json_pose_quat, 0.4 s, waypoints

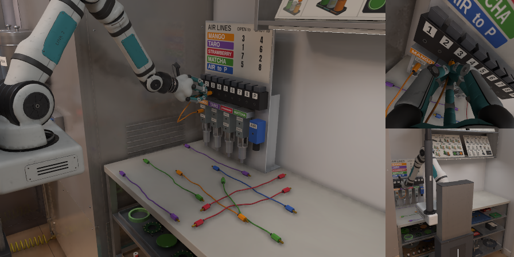R 753 165 283, 95 2 -31, -7 -96 -28, 4, tips 0 -11 148, 11 -3 147, 3 6 145, -7 10 148, -10 -4 148. Base. Camera -84 -932 594, 55 77 -32, 81 -58 0
{"arm": {"position": [0.753, 0.165, 0.283], "rotation": [0.092, -0.802, 0.113, -0.579], "gripper": 0.004, "thumb": [0.000, -0.011, 0.148], "index": [0.011, -0.003, 0.147], "middle": [0.003, 0.006, 0.145], "ring": [-0.007, 0.010, 0.148], "little": [-0.010, -0.004, 0.148]}, "base": [0.000, 0.000, 0.000]}

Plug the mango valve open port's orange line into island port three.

{"arm": {"position": [0.759, 0.166, 0.284], "rotation": [0.092, -0.802, 0.113, -0.580], "gripper": 0.000, "thumb": [0.000, -0.008, 0.147], "index": [0.004, -0.001, 0.144], "middle": [0.003, 0.004, 0.144], "ring": [-0.003, 0.004, 0.144], "little": [-0.004, -0.001, 0.144]}}
